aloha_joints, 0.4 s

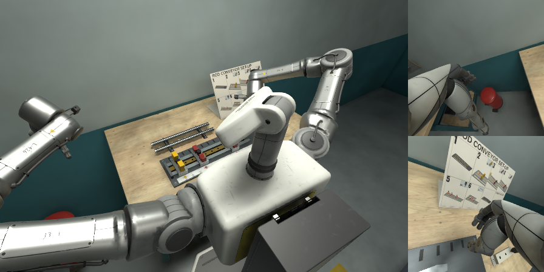R joints 107 81 -115 109 -114 62 -87, 598 -384 130, 0 0 -100, 82 -57 0, 37, tips 14 24 134, 25 77 135, 7 77 135, -11 43 71. L joints -16 112 25 123 77 -74 77, 526 512 299, 0 0 -100, -82 -57 0, 104, tips 9 10 133, 25 -112 135, 7 -113 135, -11 -113 131. Torso joints 703. Base. Camera -172 264 815, 67 -33 -66, -44 -90 -1
[-0.276, 1.963, 0.444, 2.152, 1.346, -1.297, 1.349, 1.00, 0.009, 0.010, 0.133, 0.025, -0.112, 0.135, 0.007, -0.113, 0.135, -0.011, -0.113, 0.131, 1.862, 1.410, -2.011, 1.897, -1.984, 1.079, -1.527, 0.35, 0.014, 0.024, 0.134, 0.025, 0.077, 0.135, 0.007, 0.077, 0.135, -0.011, 0.043, 0.071, 0.703, 0.000, 0.000, 0.000]

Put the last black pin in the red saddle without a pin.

[-0.289, 1.994, 0.438, 2.146, 1.355, -1.273, 1.362, 1.00, 0.009, 0.010, 0.133, 0.025, -0.112, 0.135, 0.007, -0.113, 0.135, -0.011, -0.113, 0.131, 1.852, 1.401, -2.012, 1.880, -1.982, 1.070, -1.534, 0.35, 0.014, 0.024, 0.133, 0.025, 0.077, 0.135, 0.007, 0.077, 0.135, -0.011, 0.044, 0.071, 0.703, 0.014, -0.010, -0.047]
